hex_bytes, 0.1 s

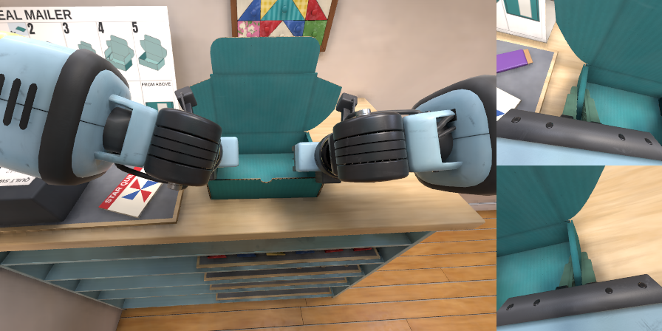R 136 303 310, -1 74 67, 100 -1 3, 9. L -75 288 310, -2 71 71, 100 0 4, 9. Base. Head -3 46. Camera 1181, 0 72 70, 100 0 0

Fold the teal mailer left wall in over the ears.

800800800800800800FFF7E180081F800800800EDA800800800800800
